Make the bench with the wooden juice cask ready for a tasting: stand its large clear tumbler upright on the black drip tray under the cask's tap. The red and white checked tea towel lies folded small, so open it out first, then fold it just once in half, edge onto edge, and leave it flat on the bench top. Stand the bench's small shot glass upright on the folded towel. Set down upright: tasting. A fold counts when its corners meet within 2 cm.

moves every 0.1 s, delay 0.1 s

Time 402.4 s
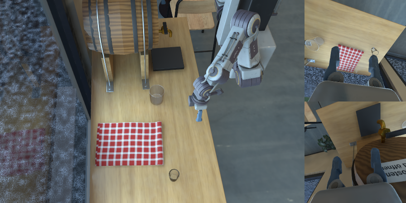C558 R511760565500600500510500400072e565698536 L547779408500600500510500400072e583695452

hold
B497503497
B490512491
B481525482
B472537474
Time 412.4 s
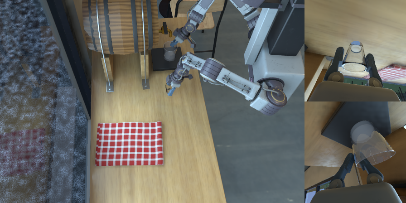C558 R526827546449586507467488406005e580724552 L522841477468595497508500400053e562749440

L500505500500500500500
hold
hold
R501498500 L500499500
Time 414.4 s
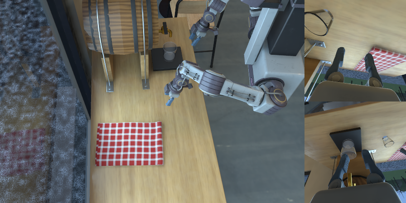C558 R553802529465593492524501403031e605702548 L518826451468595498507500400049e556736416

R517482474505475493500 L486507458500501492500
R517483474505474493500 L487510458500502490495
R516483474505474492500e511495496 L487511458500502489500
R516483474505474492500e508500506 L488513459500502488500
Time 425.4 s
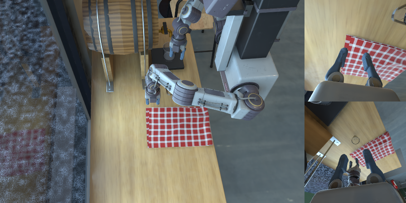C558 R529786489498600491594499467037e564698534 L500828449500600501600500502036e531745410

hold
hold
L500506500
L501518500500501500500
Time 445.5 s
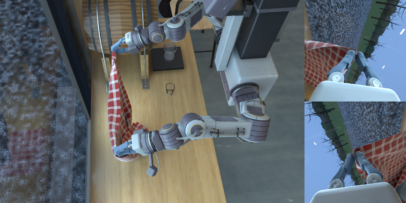C558 R461723443411544491544590504002e553704489 L472723340411544491456410496002e579712357

R500497500e500497500 L500497500e500497500
R500491500e500491500 L500491500e500491500
R500483500e500483500 L500483500e500483500
R500476500e500476500 L500475500e500476501
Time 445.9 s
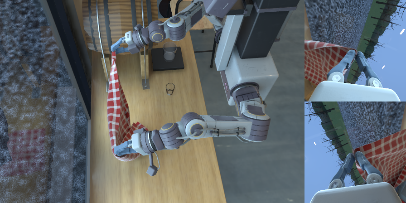C558 R461721443411544491544590504002e553704489 L472721340411544491456410496002e579711357

R500468500e501473499 L500468500e499471502
R500467500e501471499 L500466500e499470502
R500466500e501471499 L500466500e499470502
R500468500e500471499 L499468500e499470501
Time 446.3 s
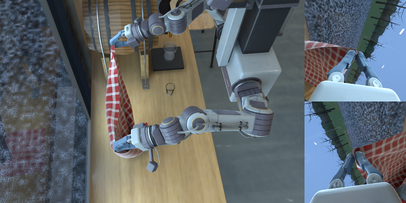C558 R461712443411544491544590504002e553696488 L472712340411544491456410496002e579703358

R500469500e500471500 L499470500e499470501
R500472500e500471501 L500472500e500471500
R500473500e500471500 L500473500e500472499
R500473500e500471500 L500473500e501472499
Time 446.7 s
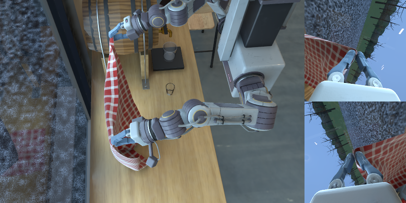C558 R461703443411544491544590504002e553687488 L471703340411544491456410496002e578694358

R500471500e500471500 L500471500e500471499
R500470500e500471500 L500471500e500471500
R500470500e500471500 L500470500e500471500
R500471500e500471500 L500471500e500471500
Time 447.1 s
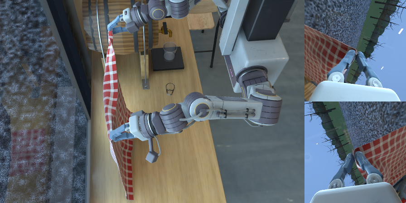C558 R461694443411544491544590504002e553678488 L471694340411544491456410496002e579685358

R500473500e500471501 L500473500e500472499
R500478500e499471502 L500478500e501474497
R500486500e499479502 L500486499e501482497
hold
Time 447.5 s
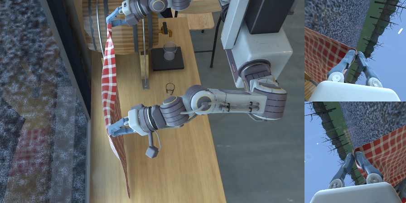C558 R461686443411544491544590504002e553669488 L471686340411544491456410496002e579676358

R500498500
hold
hold
hold
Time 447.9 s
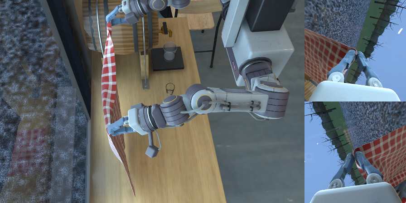C558 R461685443411544491544590504002e553666489 L471685340411544491456410496002e579674357

hold
hold
hold
hold
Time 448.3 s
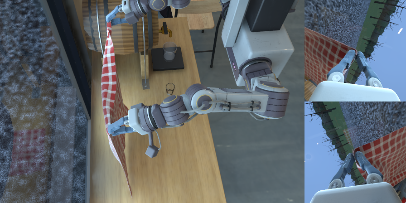C558 R461685443411544491544590504002e553666489 L471685340411544491456410496002e579674357

hold
hold
Le502491508
Le503484516
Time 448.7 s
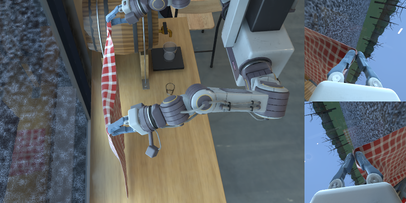C558 R461685443411544491544590504002e553666489 L471685340411544491456410496002e579674357

L500499501e502479523
Le499479527
L501499500e496480529
L501500499e492482530
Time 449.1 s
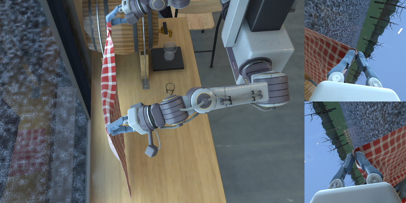C558 R461685443411544491544590504002e553666489 L471685340411544491456410496002e579668363

Le488484531
Le484488531
Le480491530
Le477495529
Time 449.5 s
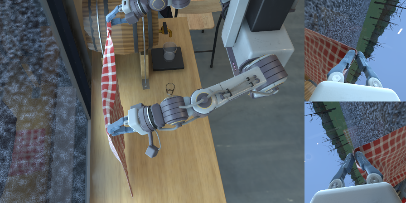C558 R461685443411544491544590504002e553666489 L471685340411544491456410496002e576663372

Le474499528
Le472503526
Le470507523
R508503501500500498500 L508503502501500497500e478505520
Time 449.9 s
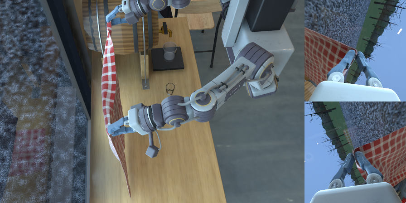C558 R461685443411544491544590504002e553666489 L471685339411544491457410496002e569662381

R520509502501500494500 L520509504501500493500
R537518503501500488500 L537518505502500488500
R551526504502500483500 L551527505502500483500
R560534505502500479500 L560533505502500479500
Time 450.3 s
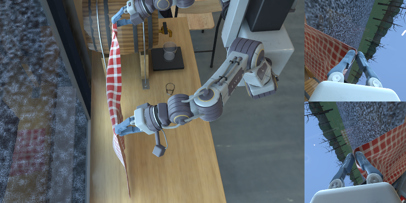C558 R468688444414550491550587505002e555664491 L478688341414550491450413495002e564662388

R564539506502500477500 L564539506503500476500
R561540507503500475500 L562540506503501475500
R555539506503500474500 L556539506503501474500
R549538505503500473500 L550538505503501473500
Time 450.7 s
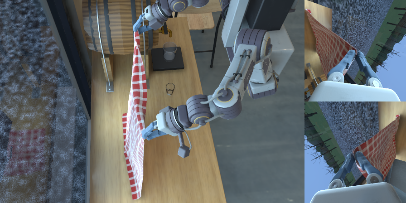C558 R487699446428569493568573507002e560660497 L497699342428569492432427493002e569659394

R545537505503500473500e492501508 L545538505503500473500
R544539504503500472500 L543539505503500472500
R542539504503500472500 L542540504502500472500
R541540504503500472500 L541541504503501472500
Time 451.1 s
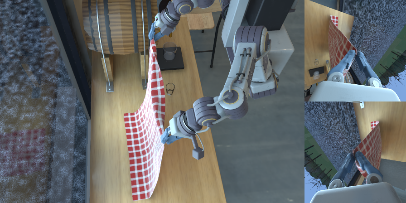C558 R501711447449586495585551509002e559659500 L511711344449586495414449490002e568659396

R540541504503500473500 L540542504503501473500
R540541504502500473500 L539542504503501473500
R540542504502500473500 L540542504503500472500
R540541504502500472500 L540542504502500472500
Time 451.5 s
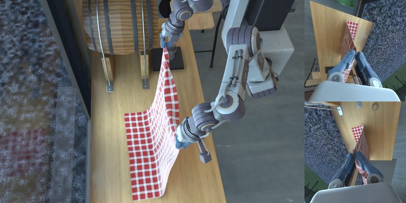C558 R513723448475597498596525510002e554661502 L523723345475597497404475490002e564661398

R539541504503500472500 L540542504502500472500
R540541504503500473500 L540542505503501473500
R541542504503500474500 L541542504503501474500
R544544504502500475500 L544545504503500475500
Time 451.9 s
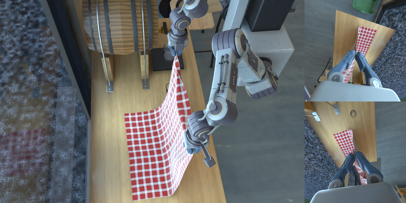C558 R525736450503600501599497510002e546666503 L535736346503600500401503490002e556666400

R547548504502500478500e464534506 L547549505502500478500
R550551504501500480500 L551552505502500480500
R552553505501500481500 L553553505502500481500
R553554505501501482500 L554554506502500482500
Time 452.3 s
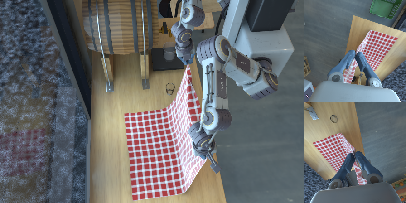C558 R539751451525597503596474510002e536675504 L549751347526597503404526490002e546675401

R553554505501501482500 L554554506501501482500
R554554505501500482500 L554554505501501482500
R554553505501500482500 L554554505501501482500
R554553505501500482500 L554553505501500482500
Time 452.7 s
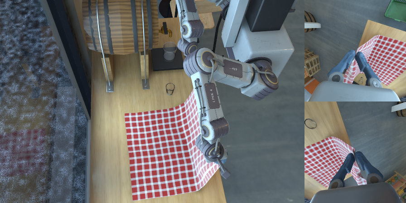C558 R555768453543590504590457509002e527688503 L565768349543590504410544491002e537687400

R554553505502500482500 L554553505501500482500
R554553505502500483500e489562483 L554553506501500483500
R554553505501500484500e493562483 L554553506502500484500
R553553505501501487500e498563483 L553552506501500487500
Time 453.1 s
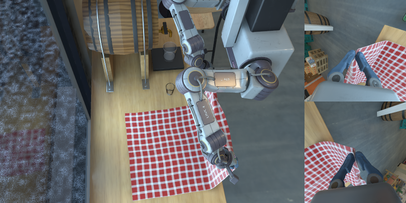C558 R571784454559580506580440508002e522705499 L582784351559580506420560491002e531704395

R553553505 L553552505
R553553505500501495500 L552552505500501495500
R553553505 L552552505
R552552505500500498500 L552552505
